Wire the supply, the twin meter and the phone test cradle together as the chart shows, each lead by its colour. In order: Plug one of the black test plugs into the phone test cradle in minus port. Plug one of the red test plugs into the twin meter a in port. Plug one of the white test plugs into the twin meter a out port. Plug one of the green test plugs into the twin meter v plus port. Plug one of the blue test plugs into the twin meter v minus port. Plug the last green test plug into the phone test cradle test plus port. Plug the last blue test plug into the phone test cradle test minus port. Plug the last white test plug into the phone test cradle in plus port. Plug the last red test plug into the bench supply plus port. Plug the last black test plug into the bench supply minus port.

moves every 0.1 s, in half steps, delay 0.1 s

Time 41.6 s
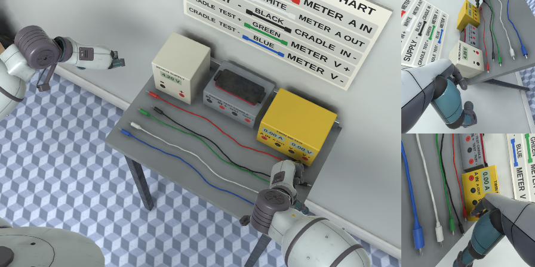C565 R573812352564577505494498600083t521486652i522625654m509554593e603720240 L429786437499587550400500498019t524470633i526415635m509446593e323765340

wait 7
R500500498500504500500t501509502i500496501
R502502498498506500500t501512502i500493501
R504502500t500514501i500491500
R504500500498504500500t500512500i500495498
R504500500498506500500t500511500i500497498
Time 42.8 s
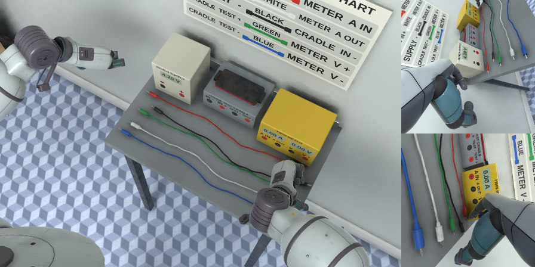C565 R574812352564577502498499600060t522502653i522612656m509554593e603720241 L429786437499587550400500498019t524470633i526415635m509446593e323765340

R504502500498508498500t500510500i500496499
R504502502500508498500t500509496i500493500e497500514
R502502502500508500500t501510488i500490495
R502502502500508500500t502510484i501490490
R502504502500508500500t502506487i502491485
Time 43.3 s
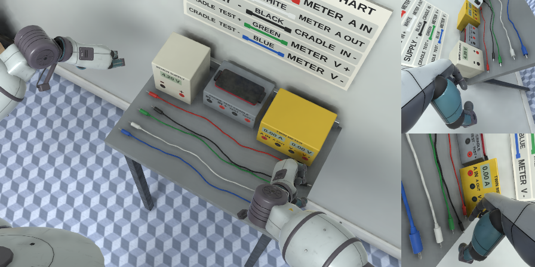C565 R574813352564577497505500600037t523520642i522599649m509554593e602721244 L429786437499587550400500498019t524470633i526415635m509446593e323765340

R504502504500508500500t501506491i502492486
R505504506500510500500t500508495i502492491
R505506508500510500500t500510498i502491497
R505504508500508500500t500508499i501490499
R507504507500508500500i500495500
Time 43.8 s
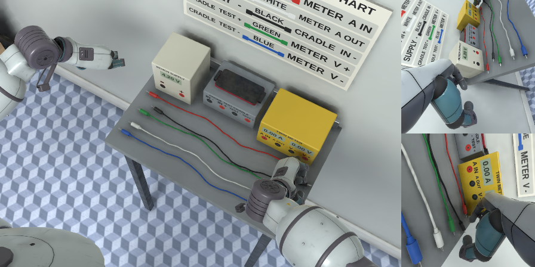C565 R576814353563577492513500599017t524532633i526585635m509554593e601723247 L429787437499587550400500498019t524470633i526415635m509446593e323765340

R505504508500508500500t500501500i500495500
R505504508500508500500
R507504509500508500500t500501500
R505506510500506498500t500503500i500499500
R505504508500504498500t500500499i500499500
